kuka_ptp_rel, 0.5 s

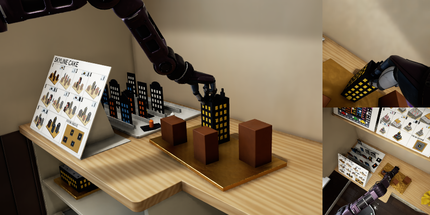R joints 30 105 -103 73 14 -22 149, 109 -767 153, 1 -26 -97, 7 -96 26, 1, tips 13 28 105, 20 42 105, 5 43 104, -8 35 50, -18 34 45. Torso joints 770. Base. Camera -836 -267 486, 89 -33 -31, -37 -93 -8

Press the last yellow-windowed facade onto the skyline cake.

PTP_REL {A1 0.09, A2 0.36, A3 0.10, A4 0.91, A5 -0.19, A6 -0.63, A7 0.03}
GRIP(14.4)
SET_thumb({thumb_x -2.2, thumb_y -15.8, thumb_z 2.5})
SET_index({index_x 1.2, index_y 13.6, index_z 0.8})
SET_middle({middle_x 0.3, middle_y 10.2, middle_z 1.2})
SET_ring({ring_x 0.0, ring_y -0.1, ring_z 1.1})
SET_little({little_x -0.2, little_y 0.0, little_z 1.1})
